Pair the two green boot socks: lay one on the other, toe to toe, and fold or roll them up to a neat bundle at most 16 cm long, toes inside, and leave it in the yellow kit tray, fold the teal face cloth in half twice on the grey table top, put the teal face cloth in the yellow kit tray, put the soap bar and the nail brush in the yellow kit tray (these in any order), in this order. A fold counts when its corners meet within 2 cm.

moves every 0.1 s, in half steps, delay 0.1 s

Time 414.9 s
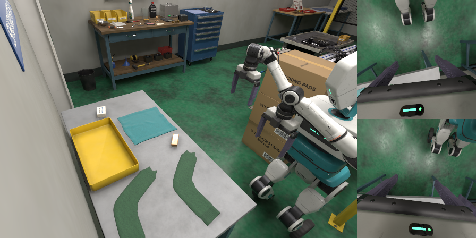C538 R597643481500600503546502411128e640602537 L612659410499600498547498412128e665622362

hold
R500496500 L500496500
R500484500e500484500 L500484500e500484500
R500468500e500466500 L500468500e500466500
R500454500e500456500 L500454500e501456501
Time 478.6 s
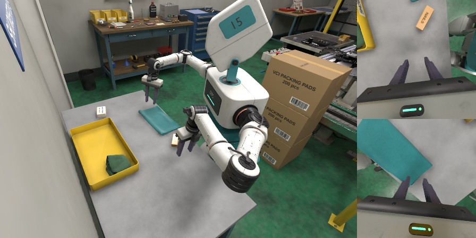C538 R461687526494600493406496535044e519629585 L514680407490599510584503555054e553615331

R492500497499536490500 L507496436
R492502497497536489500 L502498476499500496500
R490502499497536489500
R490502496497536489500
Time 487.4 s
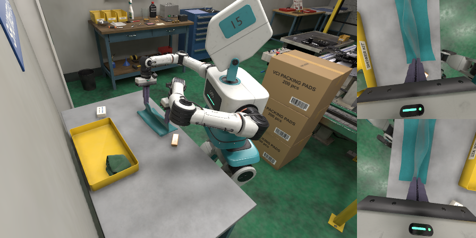C538 R457684516501598482421490440003e512630581 L489684471482598506579510560002e509608394

hold
R497498500 L499496499
R492476494 L493476493
R485452487e480482486 L486452489e504490493
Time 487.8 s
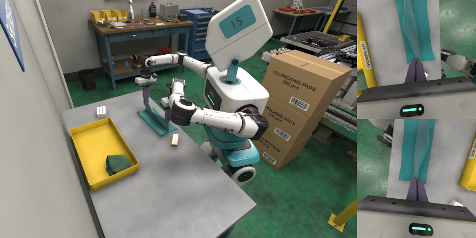C538 R456683516501598482421490440003e512630581 L489683470482598506579511560002e509608394

R479452481 L479450481e510478482
R472464477 L472464477
R469486474 L466484474
R468506476 L468506473
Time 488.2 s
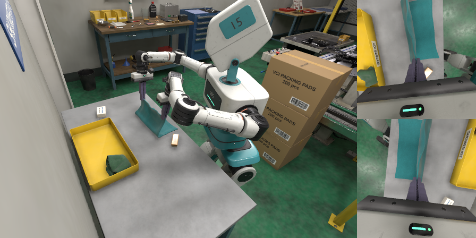C538 R451674512501598482421490440003e507627576 L484674466482598506579510560002e511604390

R485526490 L489526486
R510536507 L513536507
R531536523 L532536524
R542530531 L545530531
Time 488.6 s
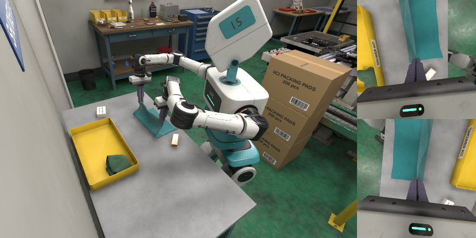C538 R450680511501598482421490440003e505629574 L483679465482598506579510561002e511607388

R544530533 L548530534
R542532531 L548534534
R539538529 L544538533
R538542527 L538542530
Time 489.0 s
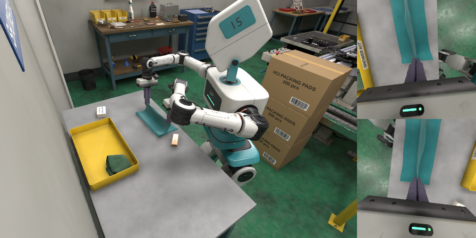C538 R459687518501598482421490440003e514630582 L493687472482598506579511560002e509609395

R531546523503500497500 L531546526503500497500
R525548520503500494500 L525548520504500496500
R517544514507500490500 L518544513509500492500
R511538511511500486500 L511538509511500486500
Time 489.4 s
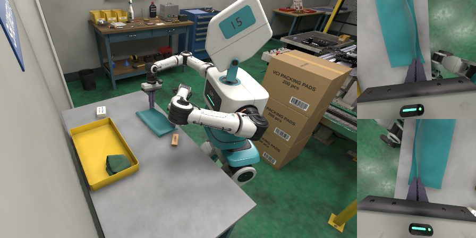C538 R466697523504599484420493440003e521632586 L500697477484598508579508561002e508614401

R506522503 L504522504
R501508501504500496500 L501508501
L501500501501500499500
R500500500500500500500
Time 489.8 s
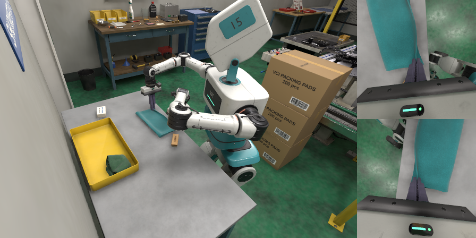C538 R467701524509599489420501440003e518633584 L501701478490599512579501561002e507619399

hold
hold
R504500501500500500515 L504500501500500500515
R507500504500500500523 L507500504500500500523
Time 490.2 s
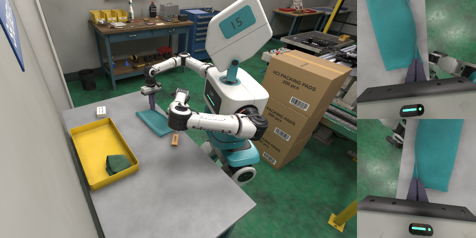C538 R467701523509599489420500440003e518633584 L501701478490599513579500561002e507619398

R510500507 L510500507
R511502509500500500531 L510500507500500500535
R511500509 L510500507
R510500507 L510500507
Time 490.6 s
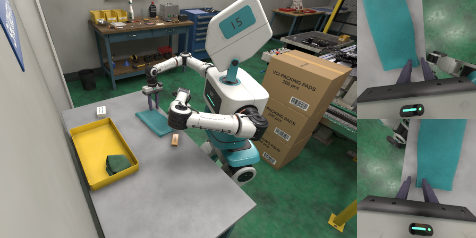C538 R469701525509599489420500440038e520633586 L503701480490599513579500561037e507619400

R507500504 L508500506
R504500504 L504500504
hold
R500498500 L501498501
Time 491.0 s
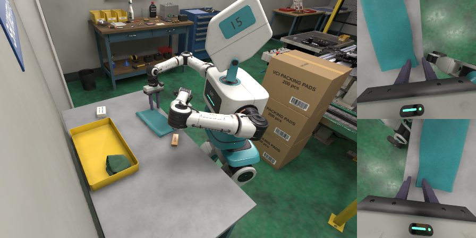C538 R470701526509599489420500440038e522632587 L504701481490599513579500561037e507619401

R500486500 L501486501
R500470500 L500470500
R500452500 L500450500
R500442500 L500442500
